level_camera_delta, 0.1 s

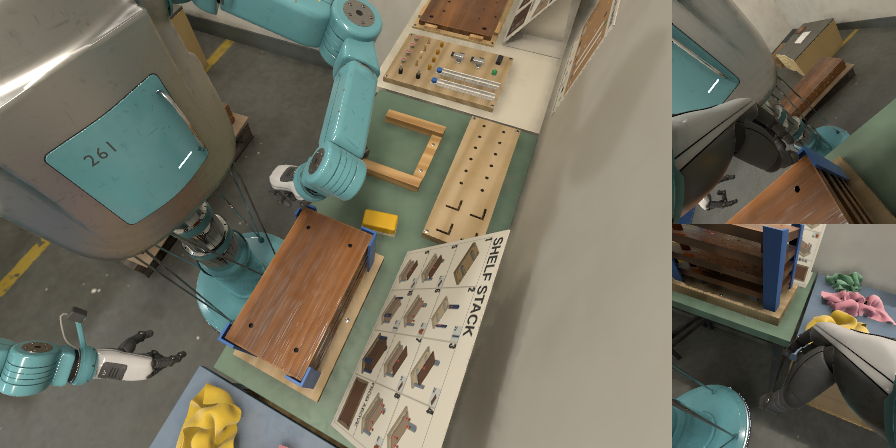R -422 754 98, 11 87 49, 87 15 -48, 49, tips 15 4 124, 15 92 126, 6 43 72. L -119 596 355, -4 100 1, 88 4 -48, 12, tips 15 -33 125, 21 -60 125, 3 -61 126. Base. Camera 808, -6 89 45, 100 6 0

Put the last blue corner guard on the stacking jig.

R500500500500500500499t500500500i500500500m500500500 L500494501500500500499t500500500i500500500m500500500 B500500500
